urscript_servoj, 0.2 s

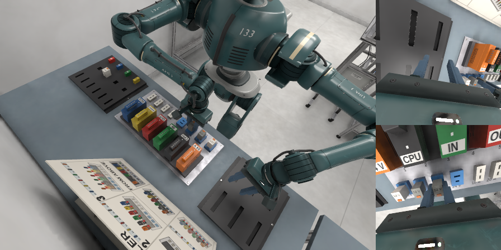R joints 91 3 -100 103 89 -80 100, 328 69 37, 0 0 -100, 0 -100 0, 21. L joints 85 86 -93 118 -84 60 -149, 408 330 63, 26 -33 -91, 0 -94 34, 46. Torso joints 383. Base. Camera 689 271 668, -46 -29 -84, -66 74 11
servoj([1.5857, 0.0566, -1.7368, 1.8026, 1.5505, -1.4032, 1.7414]) # right
rq_move(206) # right
servoj([1.4829, 1.5061, -1.6183, 2.0536, -1.4729, 1.0510, -2.5984]) # left
rq_move(149) # left
set_torso([0.383])
set_base([0.000, 0.000, 0.0000])

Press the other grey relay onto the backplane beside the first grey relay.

servoj([1.5806, 0.0556, -1.7419, 1.8014, 1.5434, -1.3997, 1.7427]) # right
rq_move(254) # right
